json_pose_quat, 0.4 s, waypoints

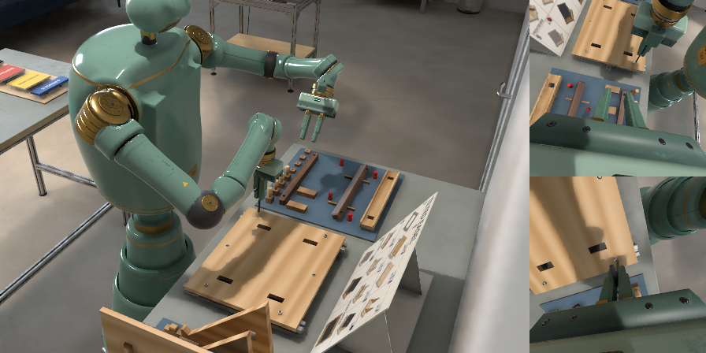R 354 1 115, -3 -2 -100, -98 21 3, 4. L 440 184 221, -7 -64 -77, -99 10 0, 24. Base. Camera 753 -1193 1037, -25 79 -56, 95 32 2
{"right": {"position": [0.354, 0.001, 0.115], "rotation": [0.018, 0.629, -0.778, -0.004], "gripper": 0.004}, "left": {"position": [0.440, 0.184, 0.221], "rotation": [0.254, 0.629, -0.698, 0.229], "gripper": 0.024}, "base": [0.000, 0.000, 0.000]}

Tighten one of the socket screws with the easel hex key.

{"right": {"position": [0.354, 0.001, 0.110], "gripper": 0.000}}
